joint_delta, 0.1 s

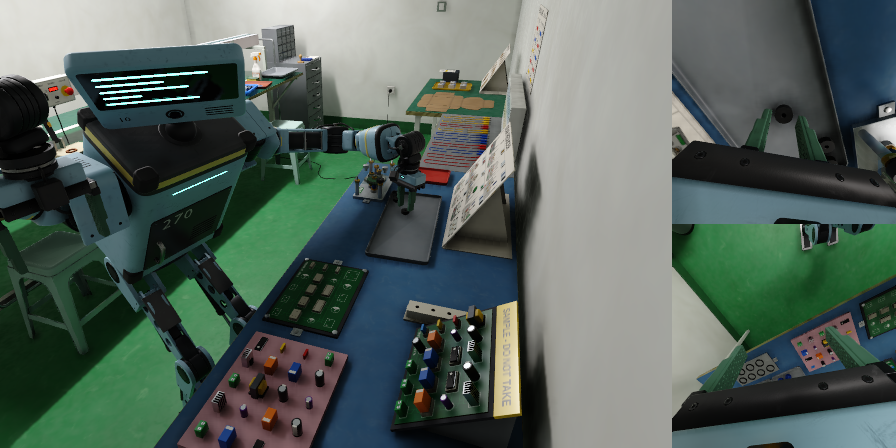R joints 29 123 32 104 130 -105 30, 378 -395 345, 0 0 -100, 0 100 0, 110. L joints 82 71 -40 88 -103 101 -96, 493 532 39, 0 -1 -100, -96 29 0, 34. Torso joints 329. Base. Camera 1027 -575 682, -51 69 -51, 81 59 -2

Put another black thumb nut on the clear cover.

L486498496499496483497500 B500500500
